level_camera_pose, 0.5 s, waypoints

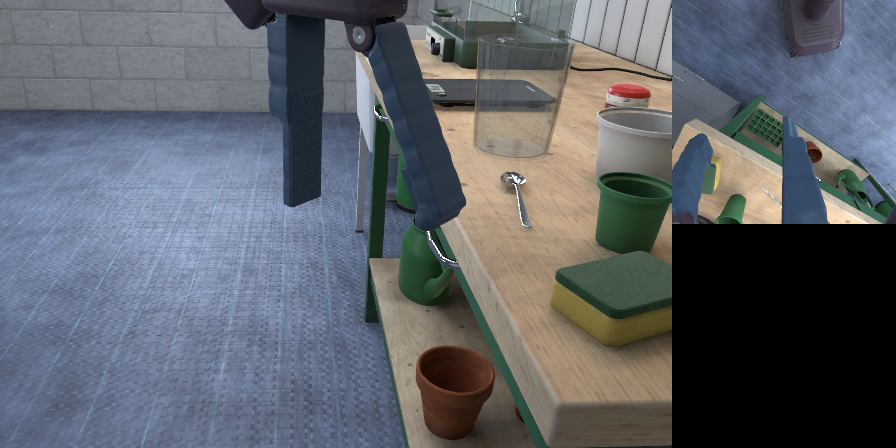R -19 185 462, 0 100 0, -75 0 67, 116. Camera 412, 1 42 91, 100 -2 0
R495546365500600500425500567116

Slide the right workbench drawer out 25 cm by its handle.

R495578365500600500426500567116
